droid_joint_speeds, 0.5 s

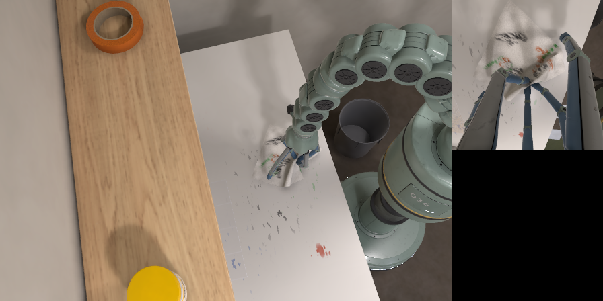R joints 67 16 7 28 -18 6 -146, 180 -374 37, 5 2 -100, 8 100 2, 4, tips 0 -3 188, 103 -34 189, 6 8 190, -6 8 190, -102 -33 189. Torso joints 294. Camera 648 -246 1341, -27 -24 -93, -53 84 -6

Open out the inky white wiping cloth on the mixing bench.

[-0.07, 0.07, 0.04, -0.12, 0.14, 0.09, -0.19, 1.00, 0.000, 0.002, -0.001, 0.000, 0.000, 0.000, 0.000, 0.000, 0.000, 0.002, -0.002, 0.001, 0.000, 0.000, 0.000, -0.002]
